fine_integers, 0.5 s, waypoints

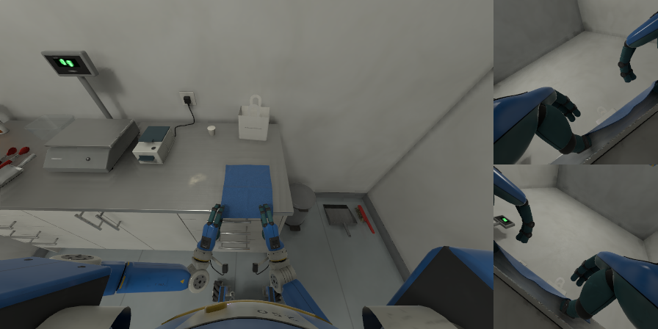R 422 -61 926, 95 21 -21, 20 5 98, 41, tips 15 19 124, 21 74 125, 4 75 125. L 421 100 927, 94 -26 -20, -20 5 -98, 40, tips 15 -19 125, 21 -74 125, 4 -75 125. Base. Head 0 48. Camera 130 1 1531, 67 0 -74, 0 -100 0
42222,-6064,92585,12339,15387,12429,4083,1512,1865,12440,2112,7443,12509,406,7452,12516,42064,9977,92719,-12035,15720,-12815,4046,1513,-1887,12476,2093,-7408,12499,412,-7457,12519,0,0,0,-7,8369

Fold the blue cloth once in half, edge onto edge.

42074,-8279,93250,12329,15370,12448,3990,1519,1945,12469,2109,7465,12512,404,7445,12520,42076,9957,92713,-12035,15723,-12811,4044,1532,-1888,12481,2090,-7486,12520,410,-7449,12523,-3,-4,-1,-12,8368
